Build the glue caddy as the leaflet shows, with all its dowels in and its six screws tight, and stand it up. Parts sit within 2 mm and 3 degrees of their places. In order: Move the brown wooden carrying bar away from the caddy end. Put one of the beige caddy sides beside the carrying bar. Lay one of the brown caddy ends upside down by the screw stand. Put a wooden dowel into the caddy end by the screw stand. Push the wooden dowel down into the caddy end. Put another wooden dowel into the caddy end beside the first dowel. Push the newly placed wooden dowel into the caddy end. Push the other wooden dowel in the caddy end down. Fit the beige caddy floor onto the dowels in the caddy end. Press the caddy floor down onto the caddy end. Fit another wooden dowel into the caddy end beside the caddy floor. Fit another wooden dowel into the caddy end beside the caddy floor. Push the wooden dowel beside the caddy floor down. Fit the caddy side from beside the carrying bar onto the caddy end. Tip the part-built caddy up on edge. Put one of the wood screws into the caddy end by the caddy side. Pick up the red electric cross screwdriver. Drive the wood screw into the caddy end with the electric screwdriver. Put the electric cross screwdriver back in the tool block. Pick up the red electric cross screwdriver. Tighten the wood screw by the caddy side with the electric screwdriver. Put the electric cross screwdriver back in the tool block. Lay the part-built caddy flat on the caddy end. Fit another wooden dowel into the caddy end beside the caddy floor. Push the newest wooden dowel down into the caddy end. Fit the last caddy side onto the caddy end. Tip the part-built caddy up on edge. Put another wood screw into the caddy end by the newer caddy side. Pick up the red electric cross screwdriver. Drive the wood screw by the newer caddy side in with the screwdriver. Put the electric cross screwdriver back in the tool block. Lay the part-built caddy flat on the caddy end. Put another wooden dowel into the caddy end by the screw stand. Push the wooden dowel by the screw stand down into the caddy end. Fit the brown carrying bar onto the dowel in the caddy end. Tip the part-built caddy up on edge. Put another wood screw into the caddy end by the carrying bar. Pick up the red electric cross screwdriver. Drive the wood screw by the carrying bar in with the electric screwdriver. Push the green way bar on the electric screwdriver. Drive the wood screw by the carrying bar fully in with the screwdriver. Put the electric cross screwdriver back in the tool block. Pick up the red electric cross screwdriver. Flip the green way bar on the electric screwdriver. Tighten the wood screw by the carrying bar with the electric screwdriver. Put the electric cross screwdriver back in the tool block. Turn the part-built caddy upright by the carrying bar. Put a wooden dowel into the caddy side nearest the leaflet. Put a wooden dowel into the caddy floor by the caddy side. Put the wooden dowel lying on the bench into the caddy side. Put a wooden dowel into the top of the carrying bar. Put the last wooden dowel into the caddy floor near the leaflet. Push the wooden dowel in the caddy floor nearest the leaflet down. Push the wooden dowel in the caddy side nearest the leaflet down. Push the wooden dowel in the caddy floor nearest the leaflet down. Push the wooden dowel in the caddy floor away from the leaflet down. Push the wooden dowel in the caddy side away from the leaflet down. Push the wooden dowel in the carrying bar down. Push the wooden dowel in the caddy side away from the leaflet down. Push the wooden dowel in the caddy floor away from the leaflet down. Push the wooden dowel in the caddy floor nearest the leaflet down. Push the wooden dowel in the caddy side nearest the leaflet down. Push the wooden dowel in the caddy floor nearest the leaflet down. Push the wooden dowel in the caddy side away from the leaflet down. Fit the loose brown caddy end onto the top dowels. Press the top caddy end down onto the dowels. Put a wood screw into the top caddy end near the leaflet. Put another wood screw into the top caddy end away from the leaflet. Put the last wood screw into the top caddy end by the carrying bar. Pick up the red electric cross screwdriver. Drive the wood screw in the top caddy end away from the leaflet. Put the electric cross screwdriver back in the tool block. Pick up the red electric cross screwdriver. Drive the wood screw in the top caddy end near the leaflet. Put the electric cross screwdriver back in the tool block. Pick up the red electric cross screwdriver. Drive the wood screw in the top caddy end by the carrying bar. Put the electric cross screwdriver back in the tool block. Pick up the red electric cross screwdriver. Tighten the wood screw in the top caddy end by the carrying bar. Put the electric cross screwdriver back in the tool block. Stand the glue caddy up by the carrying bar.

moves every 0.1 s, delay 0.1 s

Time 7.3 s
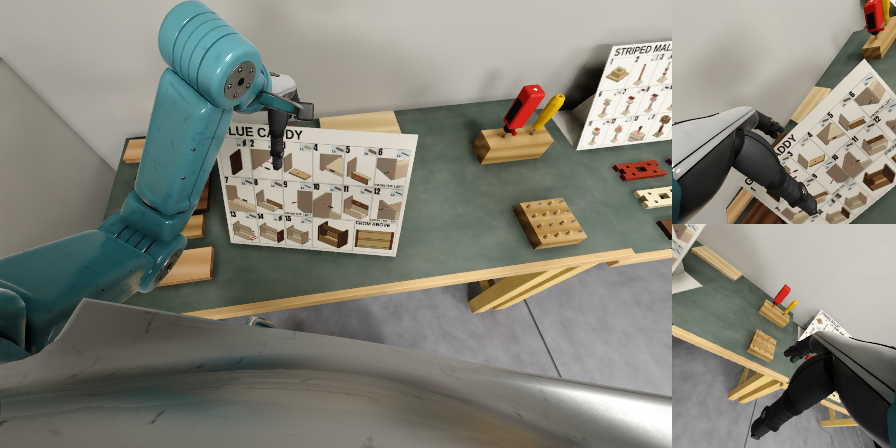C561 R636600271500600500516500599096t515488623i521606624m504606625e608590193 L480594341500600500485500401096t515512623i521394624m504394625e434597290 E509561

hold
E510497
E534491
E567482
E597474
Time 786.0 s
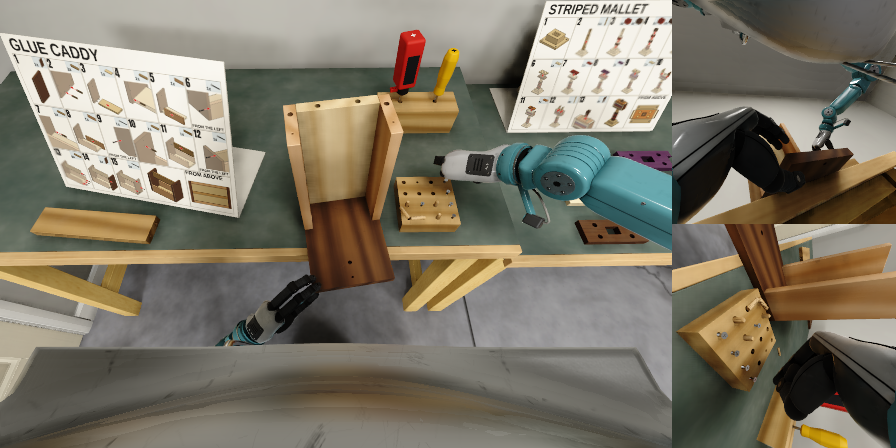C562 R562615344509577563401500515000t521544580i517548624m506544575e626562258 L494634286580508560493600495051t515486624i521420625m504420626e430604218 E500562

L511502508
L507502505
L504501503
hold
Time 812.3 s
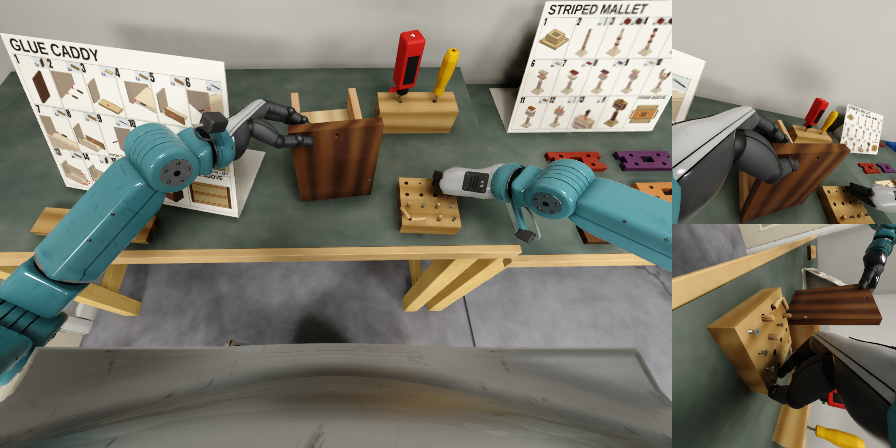C562 R564625342510576564401500516007t515531624i515562625m506544574e626565257 L490589340589545507509496400011t517466624i522440625m505439624e403588260 E500562

hold
hold
hold
hold
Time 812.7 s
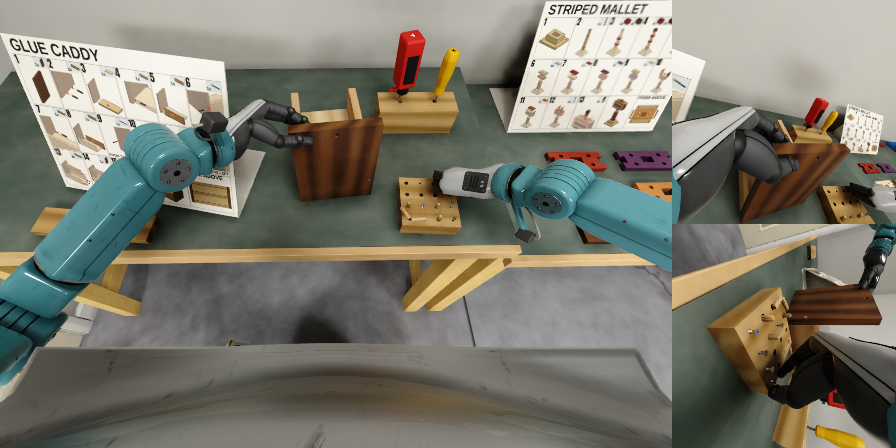C562 R564625342510576564401500516007t515531624i515562625m506544574e626565257 L490589340589545507509496400011t517466624i522440625m505439624e403588260 E500562

hold
hold
hold
hold
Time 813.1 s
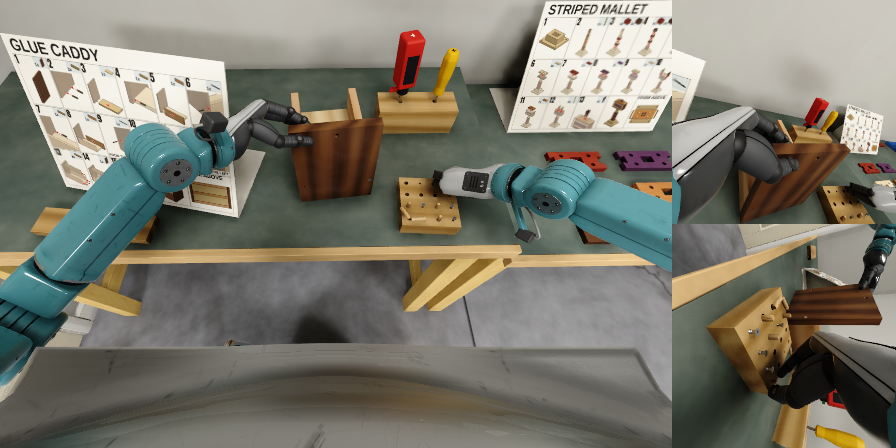C562 R564625342510576564401500516007t515531624i515562625m506544574e626565257 L490589340589545507509496400011t517466624i522440625m505439624e403588260 E500562

Ri500501500
hold
hold
hold
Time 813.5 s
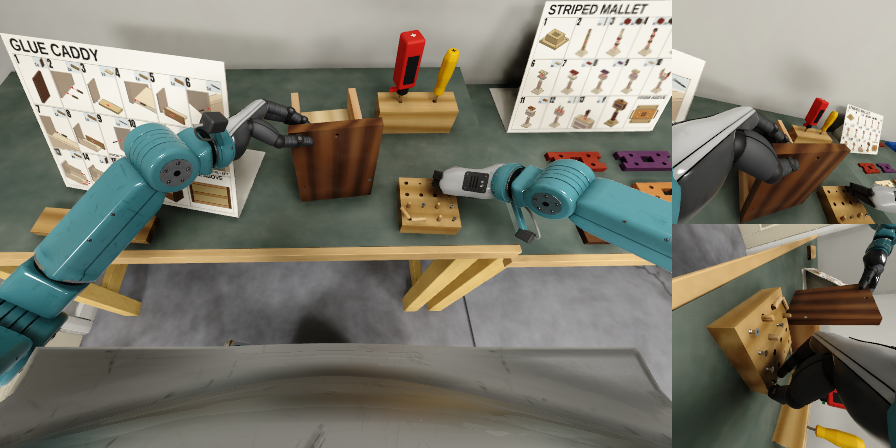C562 R564625342510576564401500516007t515531624i515563625m506544574e626565257 L490589340589545507509496400011t517466624i522440625m505439624e403588260 E500562

hold
hold
hold
hold
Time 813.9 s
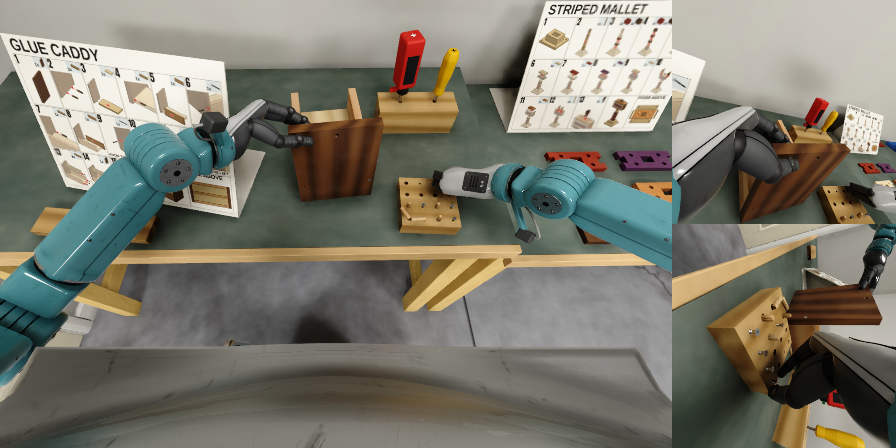C562 R564625342510576564401500516007t515531624i515563625m506544574e626565257 L490589340589545507509496400011t517466624i522440625m505439624e403588260 E500562

hold
hold
hold
hold
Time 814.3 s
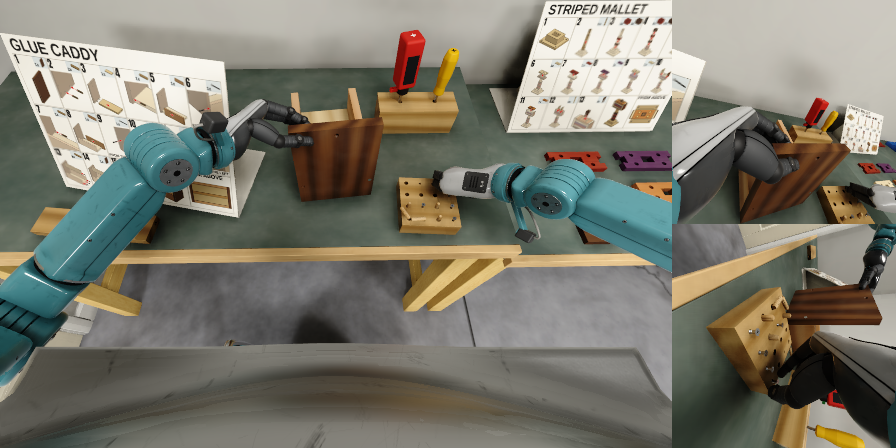C562 R564625342510576564401500516007t515531624i515563625m506544574e626565257 L490589340589545507509496400011t517466624i522440625m505439624e403588260 E500562

Ri500501501
hold
hold
hold
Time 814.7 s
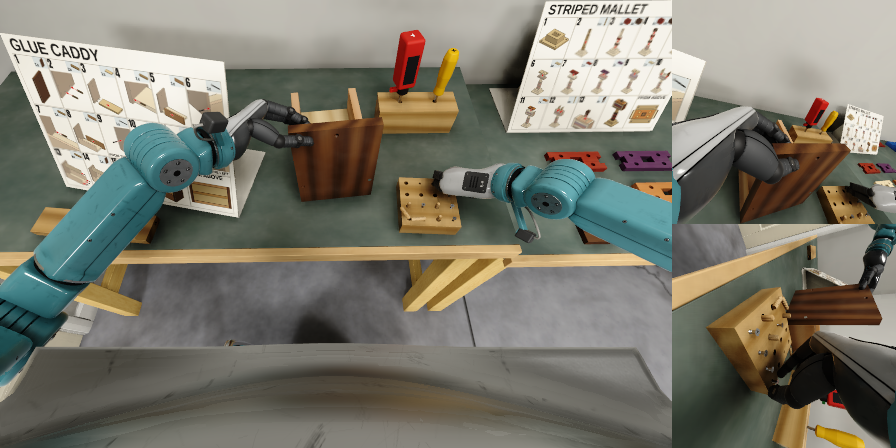C562 R564625342510576564401500516007t515531624i515562626m506544574e626565257 L490589340589545507509496400011t517466624i522440625m505439624e403588260 E500562

Ri500501500
hold
hold
hold
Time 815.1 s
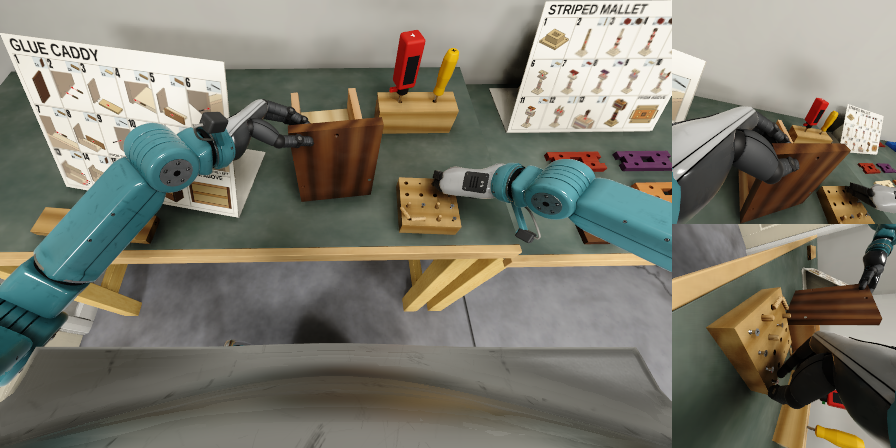C562 R564625342510576564401500516007t515531624i515562626m506544574e626565257 L490589340589545507509496400011t517466624i522440625m505439624e403588260 E500562

hold
hold
hold
hold
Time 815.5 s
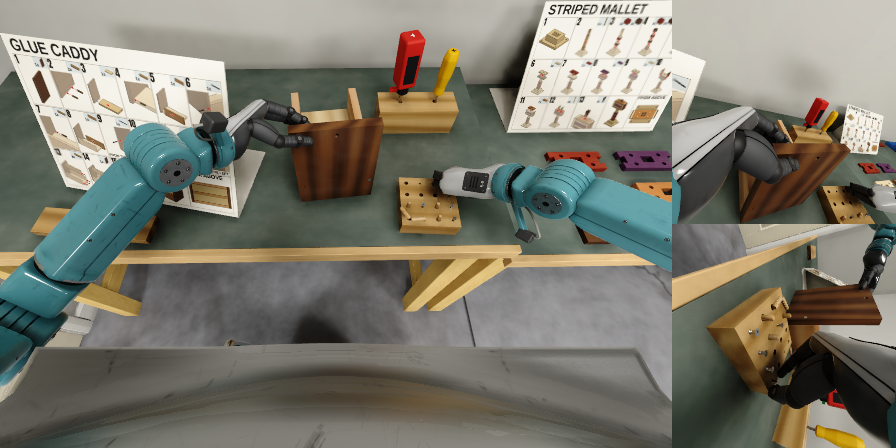C562 R564625342510576564401500516007t515531624i515562626m506544574e626565257 L490589340589545507509496400011t517466624i522440625m505439624e403588260 E500562

hold
R500503500
hold
Ri500502500
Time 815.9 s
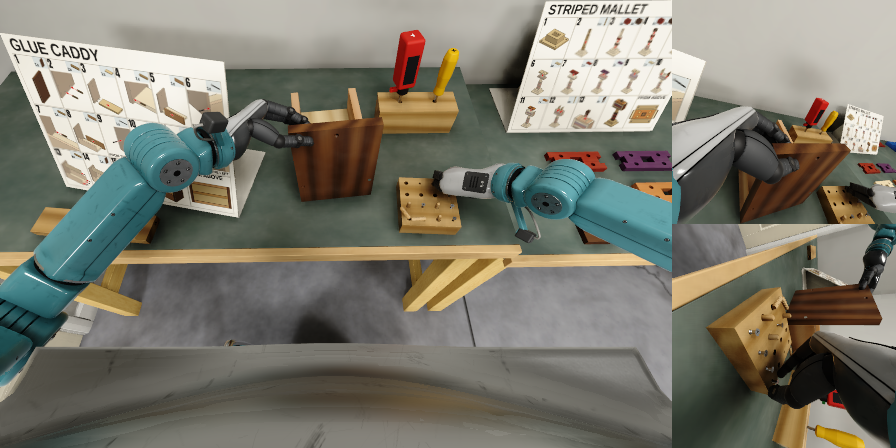C562 R564625342510576564401500516007t515531624i515562626m506544574e626565257 L490589340589545507509496400011t517466624i522440625m505439624e403588260 E500562

hold
hold
L500504502
Rt500502500i501500500
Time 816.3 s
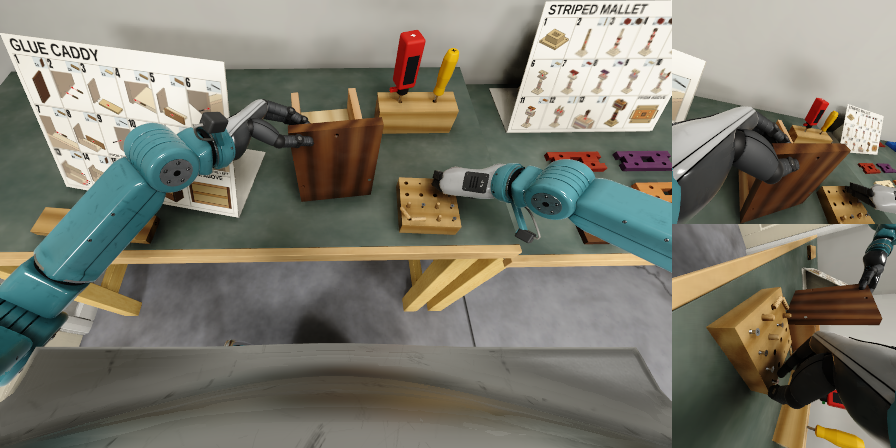C562 R564625342510576564401500516007t515531624i515563625m506544574e626565257 L490589340589545507509496400011t517466624i522440625m505439624e403588260 E500562

Rt500505500i501496500
hold
Rt500504500i500496500
R501504499t500500499i501494500
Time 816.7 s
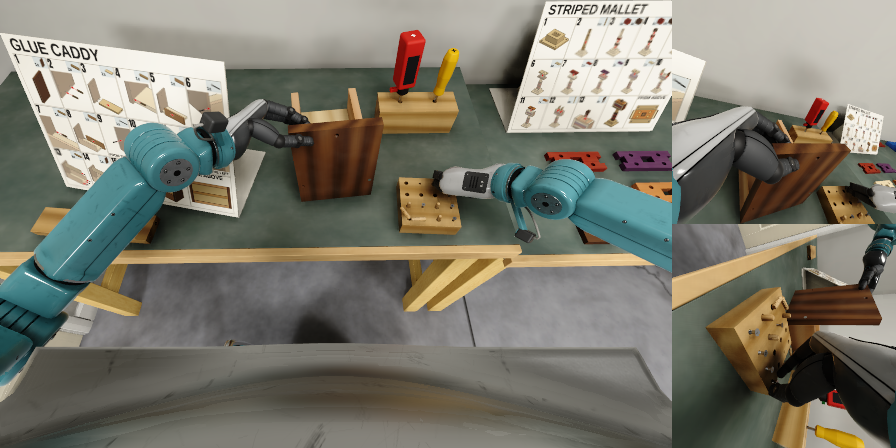C562 R564625342510576564401499516004t515533625i515562626m506544574e626565257 L490589340589545507509496400011t517466624i522440625m505439624e403588260 E500562

hold
R501504500i501492500
Rt500499500i501491499
Rt500501500i501494498
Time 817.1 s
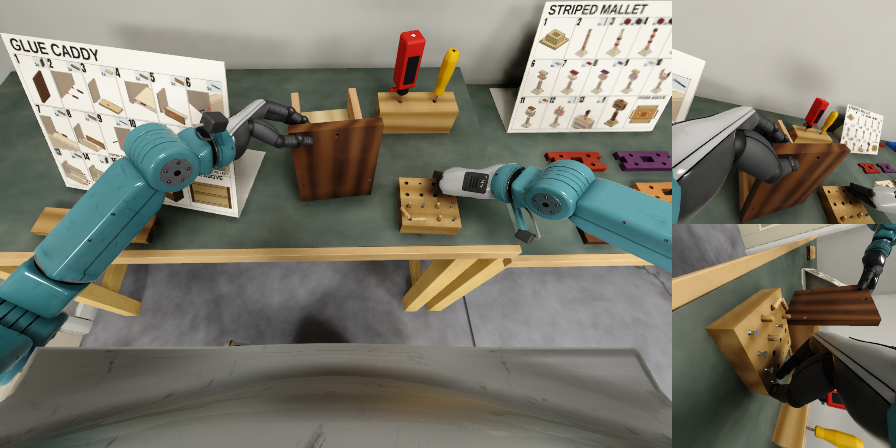C562 R564625342509576564401499516003t515533624i515559627m506544574e626565257 L490589340589545507509496400011t517466624i522440625m505439624e403588260 E500562

Rt501506499i502490496m500500499
Rt501510498i502487496m500500497
Rt501512497i502486495
Rm500500497
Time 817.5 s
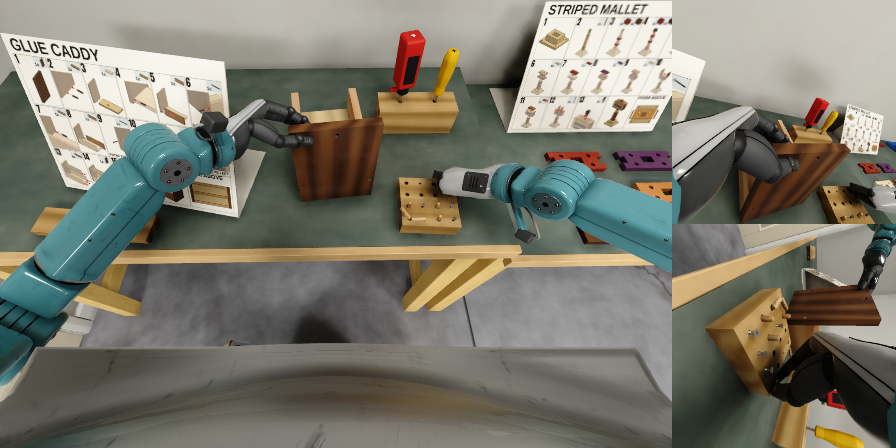C562 R564625342509576564401499516000t515535624i516554626m506544573e626565257 L490589340589545507509496400011t517466624i522440625m505439624e403588260 E500562

Rm500500497
Rm500500497
Rm500500497
hold
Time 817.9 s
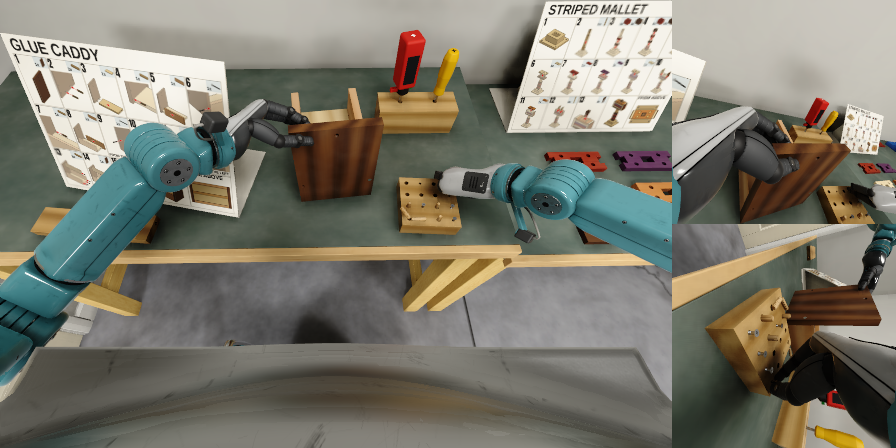C562 R564625342510576564401499516000t515536624i516553626m506544569e626565257 L490589340589545507509496400011t517466624i522440625m505439624e403588260 E500562

Rm500500497
hold
Rm500500497
hold
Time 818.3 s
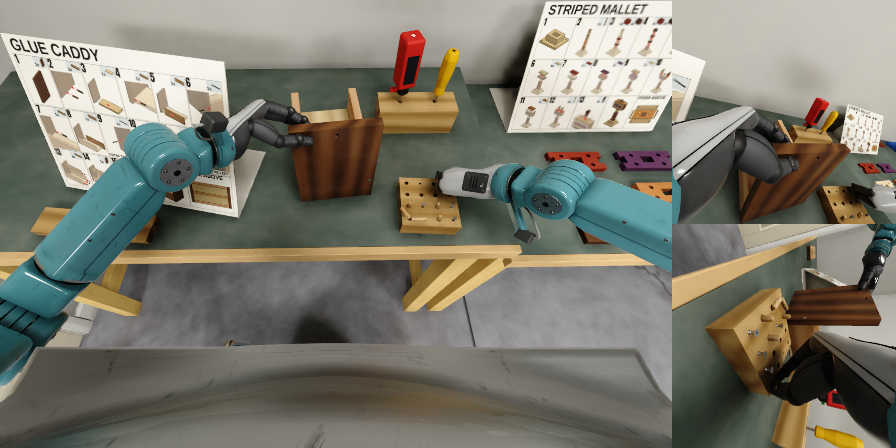C562 R564625342510576564401499516000t515536624i516553626m506544565e626565257 L490589340589545507509496400011t517466624i522440625m505439624e403588260 E500562

hold
Rm500501498
hold
hold
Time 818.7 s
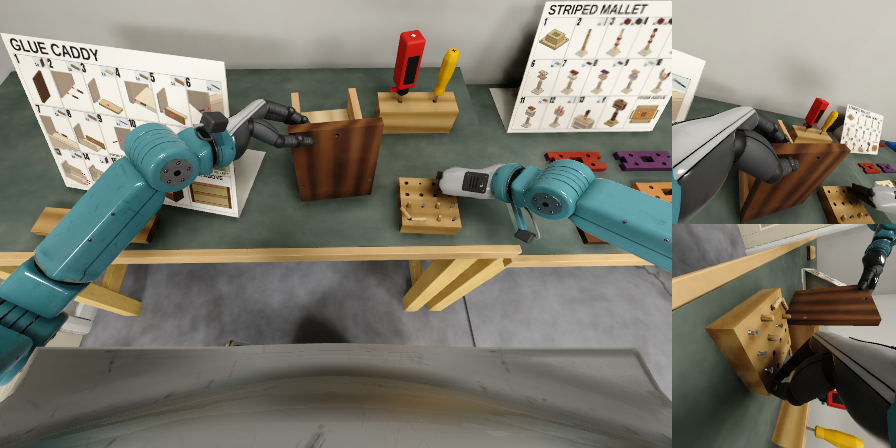C562 R564625342510576564401499516000t515536624i516553626m506544564e626565257 L490589340589545507509496400011t517466624i522440625m505439624e403588260 E500562

hold
hold
hold
hold
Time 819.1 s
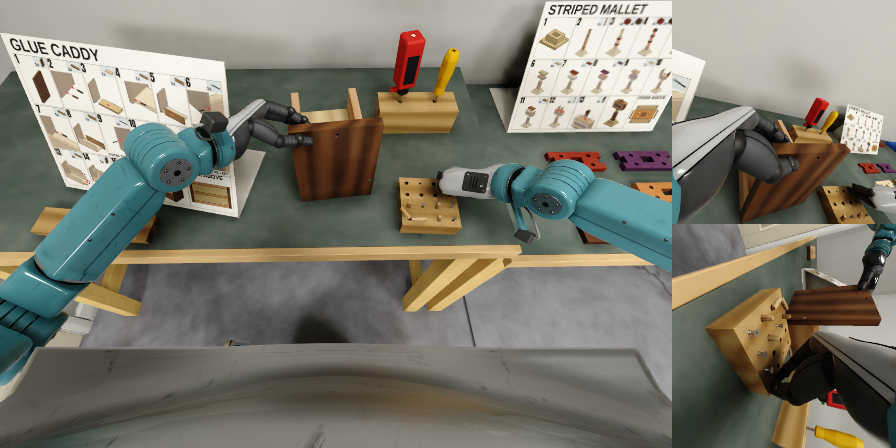C562 R564625342510576564401499516000t515536624i516553626m506545562e626565257 L490589340589545507509496400011t517466624i522440625m505439624e403588260 E500562

R502503500
R501501500
R501499500
R501497500
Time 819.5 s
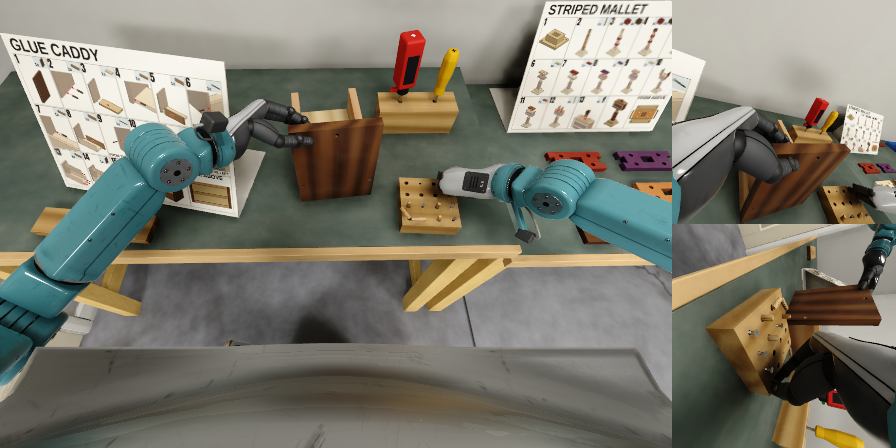C562 R564625342510576564401500516000t515536624i516553626m506545562e626565257 L490589340589545507509496400011t517466624i522440625m505439624e403588260 E500562

R501495500t502508498i502492497
R501496499t501504499i501495498m500500501
R500497500m500500502
Rt500499501i499501501m500499512
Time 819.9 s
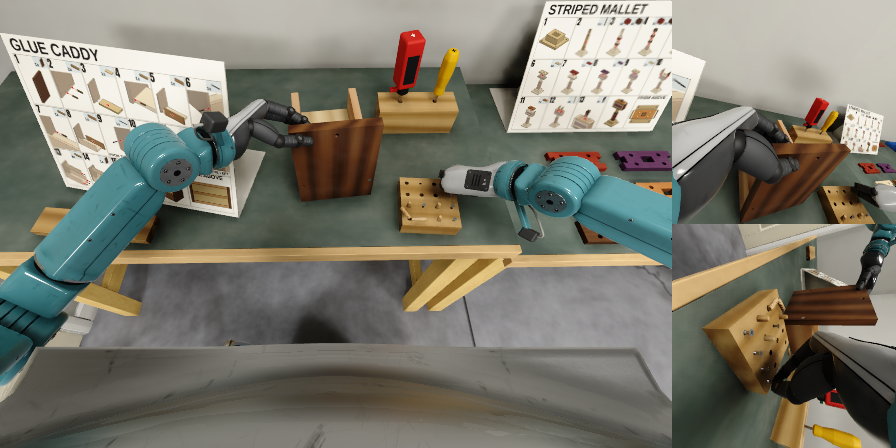C562 R564623341510576564401500516000t515539623i517550624m506545563e627564256 L490589340589545507509496400011t517466624i522440625m505439624e403588260 E500562

Rt500502501
hold
Rt500505500i500499500
Rt500503500
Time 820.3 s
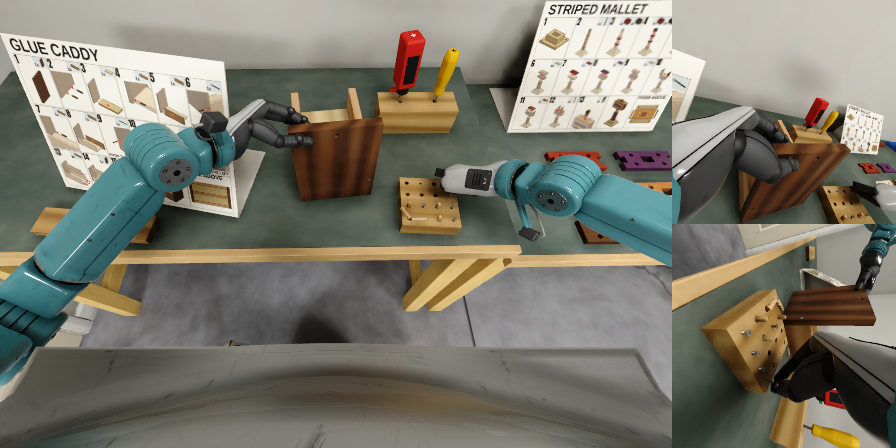C562 R564622342510576564401500516000t514539625i516552626m506544574e626564256 L490589340589545507509496400011t517466624i522440625m505439624e403588260 E500562

R499498500t501500500i500501500
R499497500t501494500i499506500 Lt504459476i497530484m500515492
R500498501497500501500t501491500i499510500
R501499502493500501500
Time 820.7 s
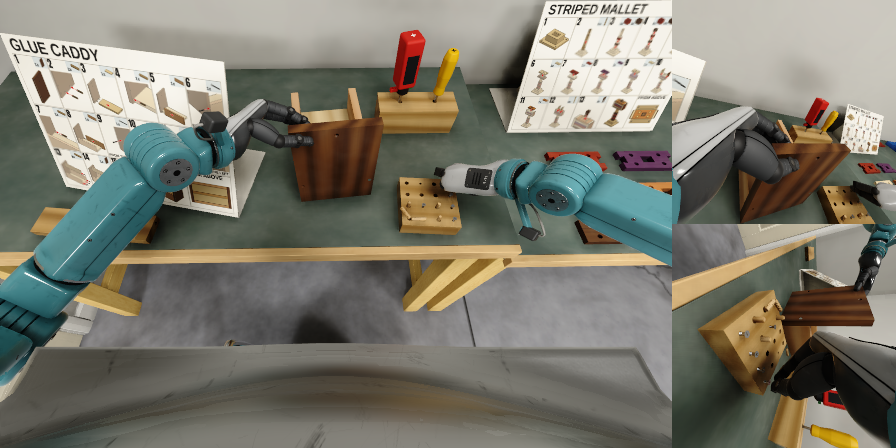C562 R563621341510577563401500516000t515537625i516555626m506544574e627563257 L490589340589545507509496400011t516466624i522440625m504439624e403588260 E500562

R502500502490500501500
R501500503487500502500
R500500503485500503500
R499500503485500503500
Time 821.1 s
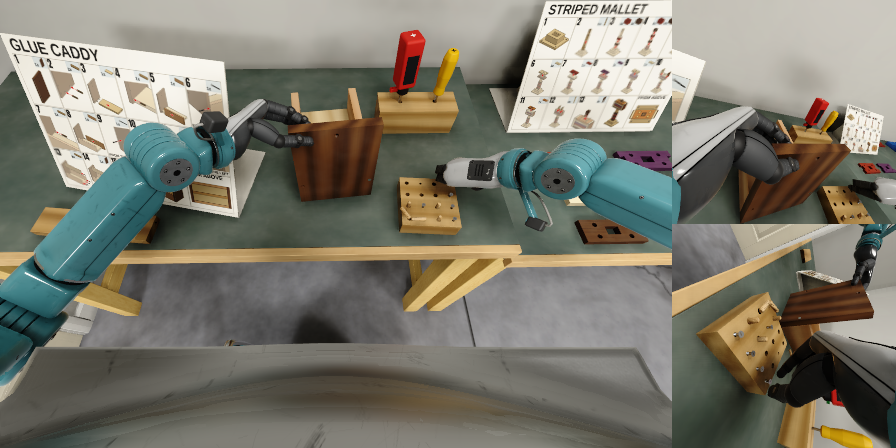C562 R564621342508586550401500516007t515531625i515562626m506544575e625561262 L490589340589545507509496400011t516466624i522440625m503439624e403588260 E500562

R500500502486500502500 Lm501514493
R500501502486500502500
R500501503485500502500
R500501504485500502500
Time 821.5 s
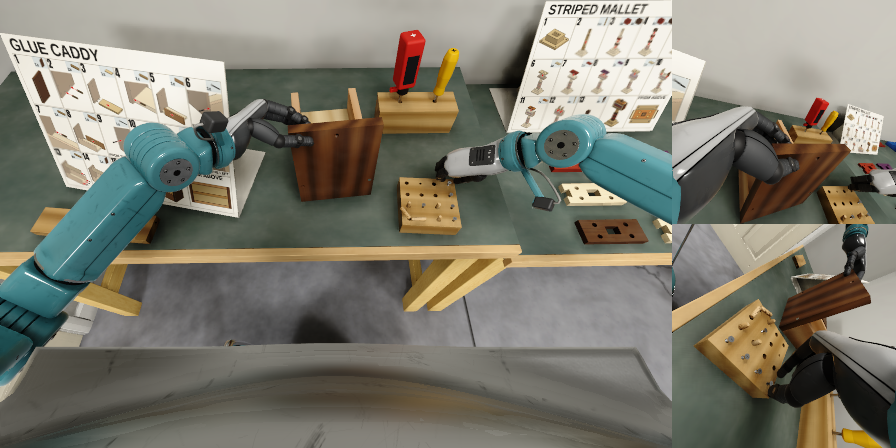C562 R564622342505595531401500516007t515531625i515562626m506544575e622562268 L490589340589545507509496400011t516466624i522440625m503439624e403588260 E500562

R501501504485500502500
R501501504486501502500
R501501504488501502500
R500501502490500502500
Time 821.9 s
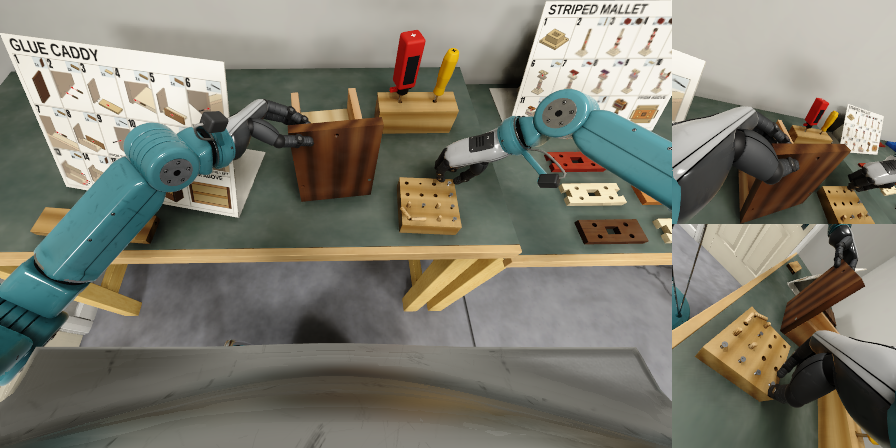C562 R564622342501600510401500516007t515531625i515562626m506544575e617563275 L490589340589545507509496400011t516466624i522440625m503439624e403588260 E500562

R500501501493500501500
R500500501496500500500
R500500501498500500500
hold
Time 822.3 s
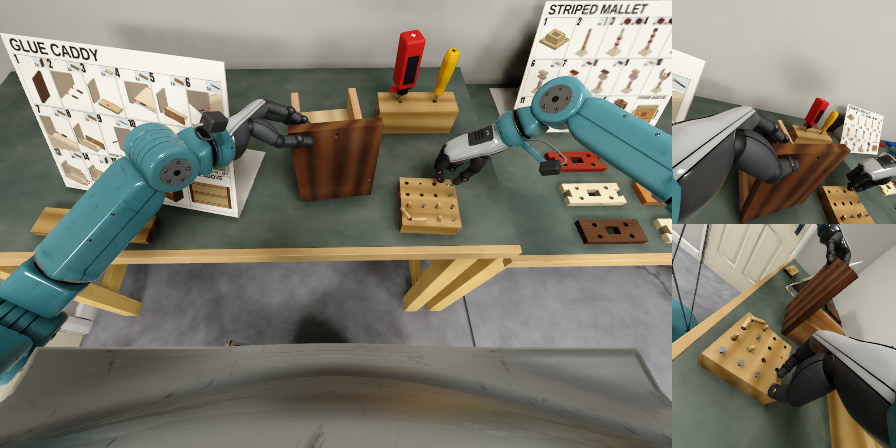C562 R564622342500600501401500516007t515531625i515562626m506544575e614563277 L490589340589545506509496400011t516466624i522440625m503439624e403588260 E500562

hold
R500501500
R501502500
R501503501
R500504501
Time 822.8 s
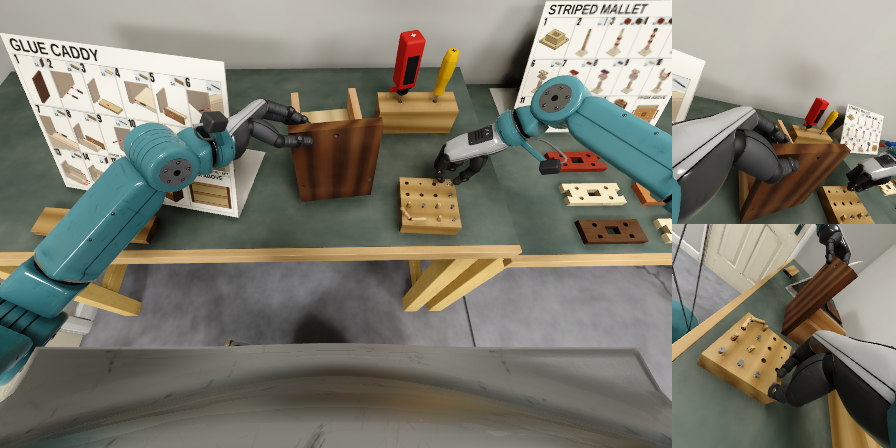C562 R564623342500600500401500516007t515531625i515562626m506544575e614563277 L490589340589545506509496400011t516466624i522440625m503439624e403588260 E500562

R499504501
R500504501
R500504501
hold
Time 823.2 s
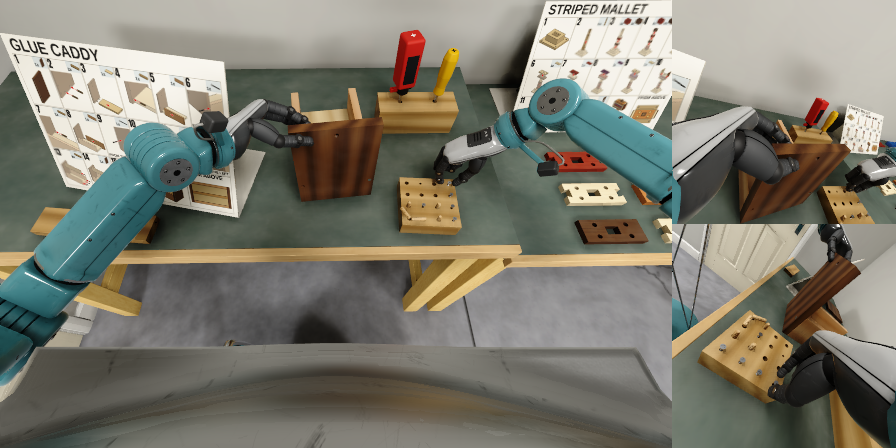C562 R564624343500600500401500516007t515531625i515562626m506544575e614563277 L490589340589545506509496400011t516466624i522440625m503439624e403588260 E500562

R501504500i500501500
hold
R502504500
Ri499502500
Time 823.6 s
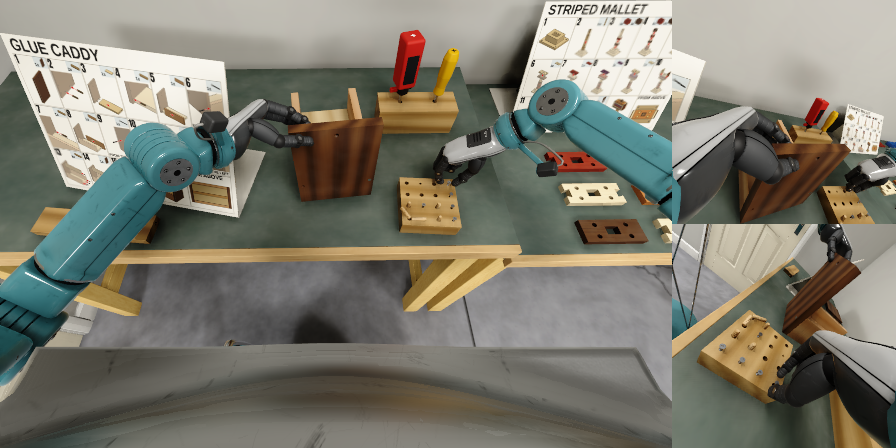C562 R564624343499600500401499516006t515531625i516562625m506544575e614564277 L490589340589545507509496400011t516466624i522440625m503439624e403588260 E500562

hold
hold
hold
hold
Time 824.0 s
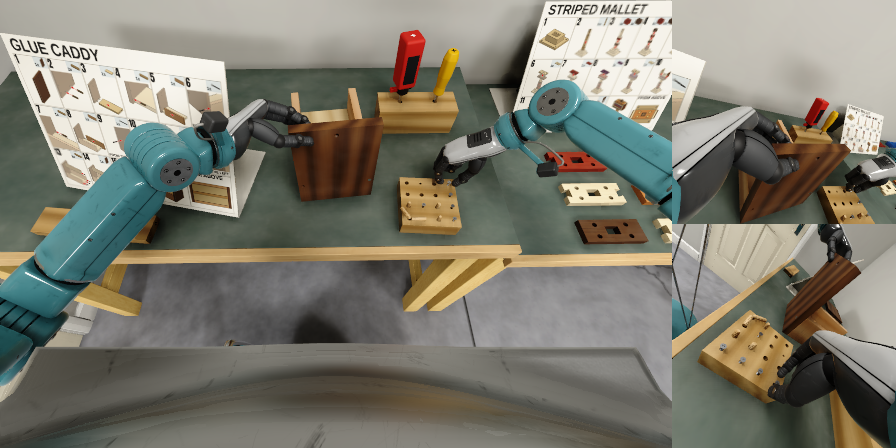C562 R564624343499600500401499516007t515531625i515562625m506544575e614564277 L490589340589545507509496400011t516466624i522440625m503439624e403588260 E500562

hold
hold
hold
hold
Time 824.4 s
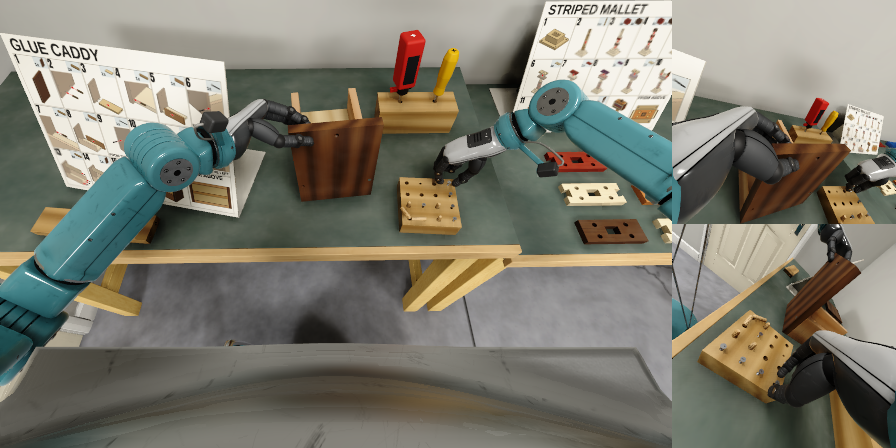C562 R564624343499600500401499516007t515531625i515562625m506544575e614564277 L490589340589545507509496400011t516466624i522440625m503439624e403588260 E500562

hold
hold
hold
hold
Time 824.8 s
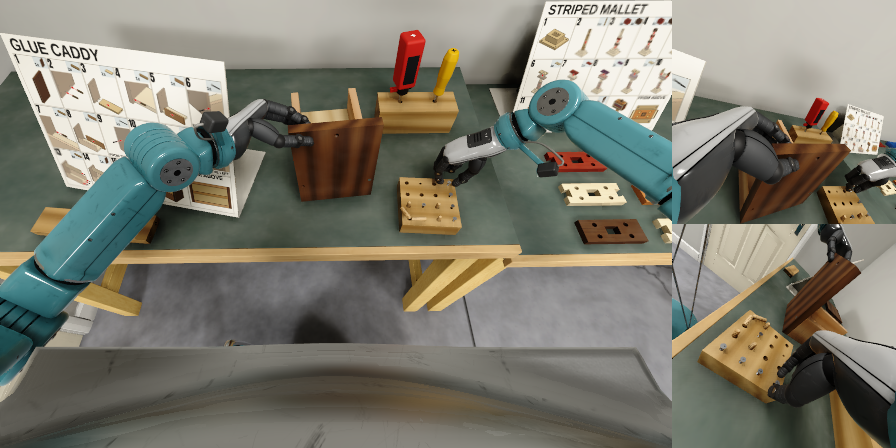C562 R564624343499600500401499516007t515531625i515562625m506544575e614564277 L490589340589545507509496400011t516466624i522440625m503439624e403588260 E500562

hold
hold
hold
hold
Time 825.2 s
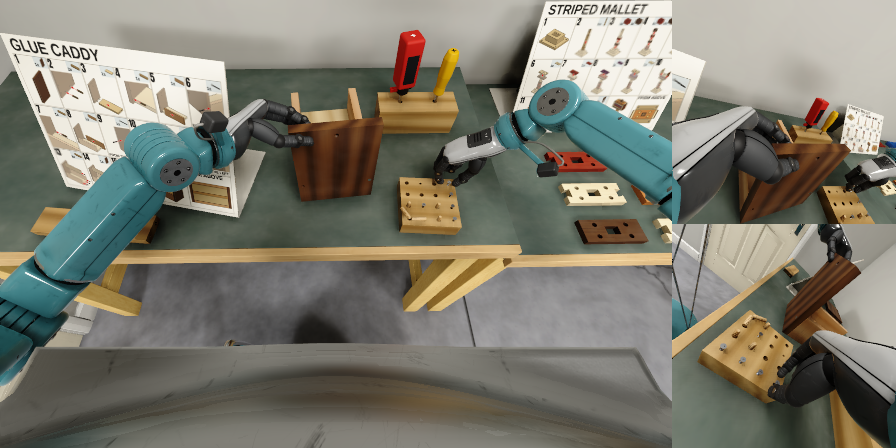C562 R564624343499600500401499516007t515531625i515562625m506544575e614564277 L490589340589545507509496400011t516466624i522440625m503439624e403588260 E500562

hold
hold
hold
Ri499502501
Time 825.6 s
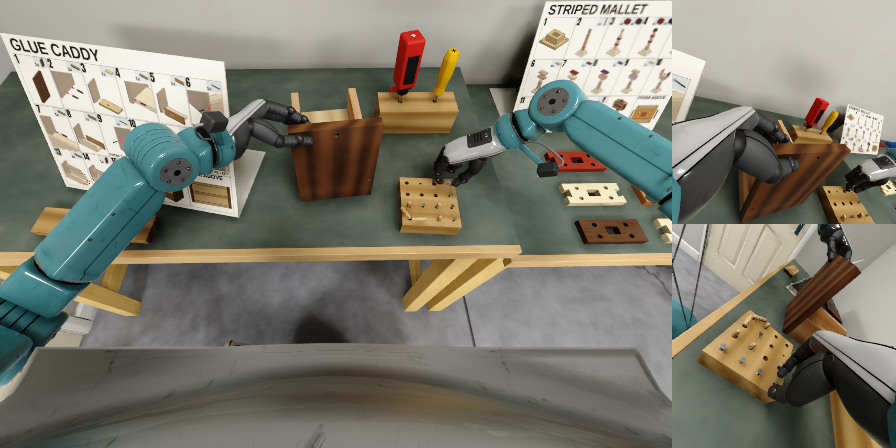C562 R564624343499600500401499516007t515531625i515562625m506544575e614564277 L490589340589545507509496400011t516466624i522440625m503439624e403588260 E500562

hold
Li497531483
hold
hold
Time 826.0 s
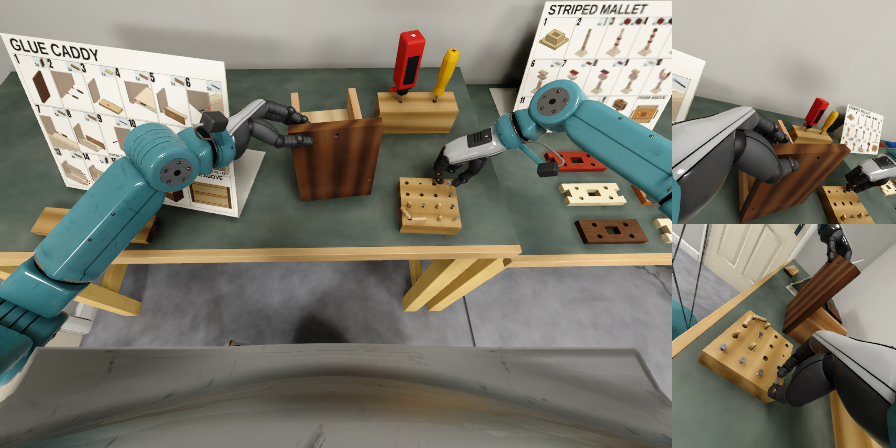C562 R564624343499600500401499516007t515531625i515562626m506544575e614564277 L490589340589545507509496400011t516466624i522440625m503439624e403588260 E500562

R501505501
hold
R501506501
hold
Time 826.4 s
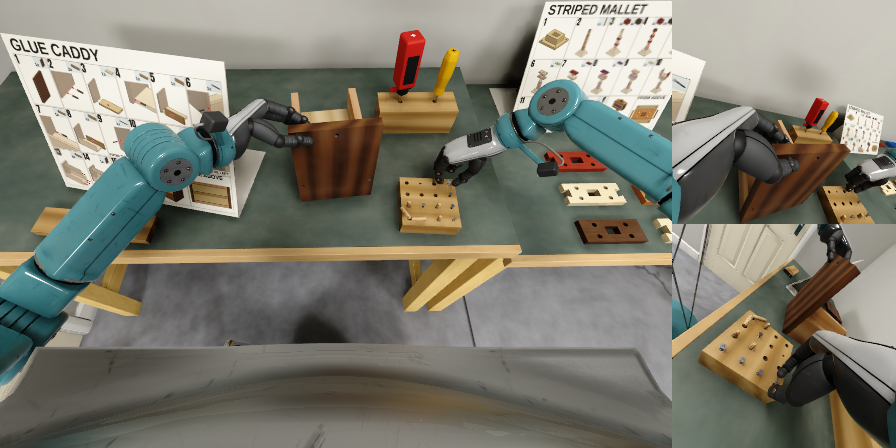C562 R564624343499600500401499516007t515531625i515562626m506544575e614564278 L490589340589545507509497400011t516466624i521440625m503439624e403588260 E500562

hold
R502506500i499503500
hold
Ri499504500
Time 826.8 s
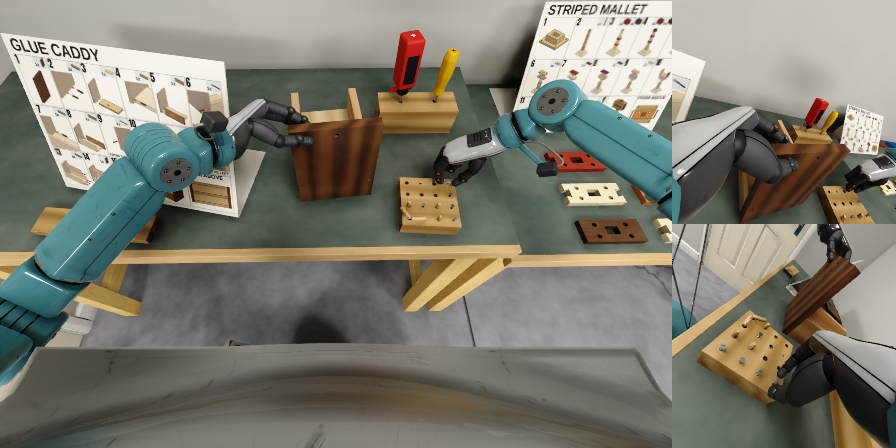C562 R564624343499600500401499516007t515531625i515562625m506544575e614564278 L490589340589545507509497400011t516466624i521440625m503439624e403588260 E500562

hold
Ri499503501
hold
hold
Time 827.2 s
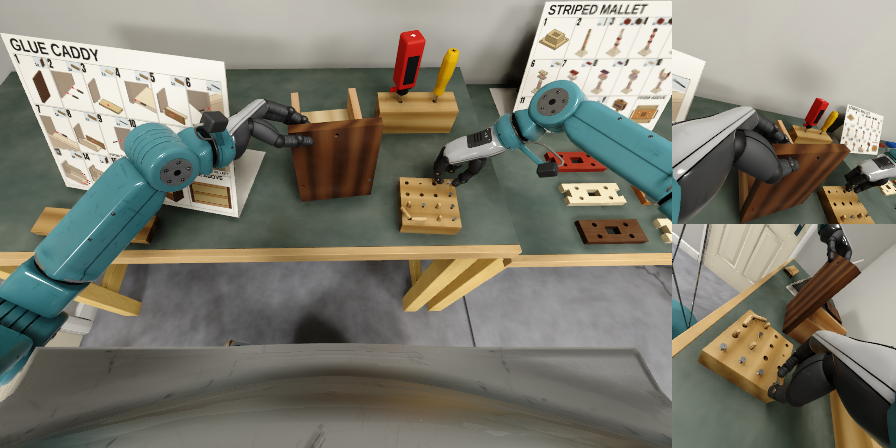C562 R564625343499600500401499516007t515531625i515563625m506544575e614564277 L490589340589545507509497400011t516466624i521440625m503439624e403588260 E500562

hold
hold
hold
Ri499503501
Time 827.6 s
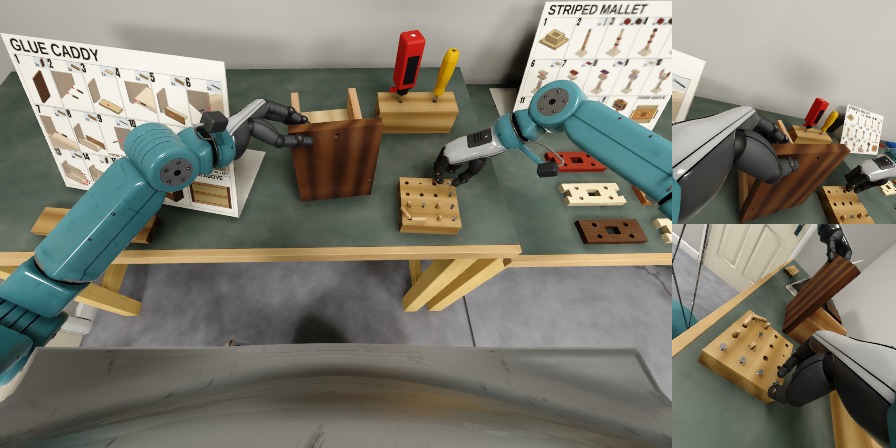C562 R564625343499600500401499516007t515531625i515563625m506544575e614564277 L490589340589545507509497400011t516466624i521440625m503439624e403588260 E500562

hold
hold
hold
hold
